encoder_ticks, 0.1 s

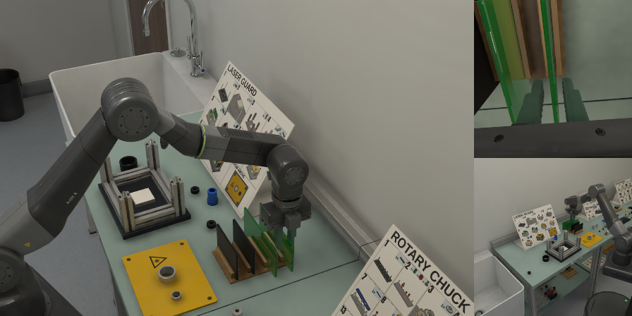R joints 27 54 56 0 69 -95, 602 -351 950, 0 0 -100, 92 -38 0, 22. Torso joints 477. Base. Camera -224 -1004 1923, 59 58 -57, 69 -72 -1
2356,2667,2687,2048,2836,971,22,477,0,0,2048

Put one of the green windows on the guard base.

2356,2668,2686,2048,2836,971,22,477,0,0,2048
